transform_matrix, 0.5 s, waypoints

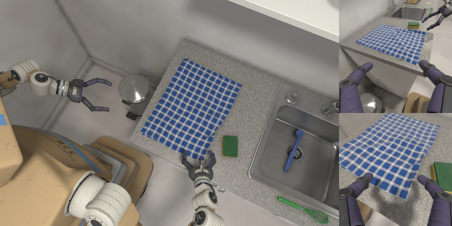R 302 -456 1001, 69 32 -64, 42 -91 0, 88, tips 0 -53 146, 0 52 147. L 335 -28 1100, 37 -80 -47, -91 -42 0, 92, tips 0 55 146, 0 -54 147. Camera 142 -389 1956, 27 12 -96, 43 -90 1
right matrix: 0.584 0.423 0.693 0.302 0.272 -0.906 0.325 -0.456 0.765 -0.001 -0.644 1.001; gripper: 0.088; thumb: 0.000 -0.053 0.146; index: 0.000 0.052 0.147
left matrix: 0.194 -0.909 0.368 0.335 -0.428 -0.416 -0.802 -0.028 0.883 -0.002 -0.470 1.100; gripper: 0.092; thumb: 0.000 0.055 0.146; index: 0.000 -0.054 0.147

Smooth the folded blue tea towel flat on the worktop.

right matrix: 0.583 0.423 0.694 0.299 0.272 -0.906 0.324 -0.457 0.766 0.000 -0.643 0.988; gripper: 0.060; thumb: 0.000 -0.041 0.146; index: 0.000 0.035 0.147
left matrix: 0.162 -0.943 0.289 0.315 -0.476 -0.332 -0.815 -0.063 0.864 -0.006 -0.503 1.067; gripper: 0.064; thumb: 0.000 0.042 0.146; index: 0.000 -0.038 0.147
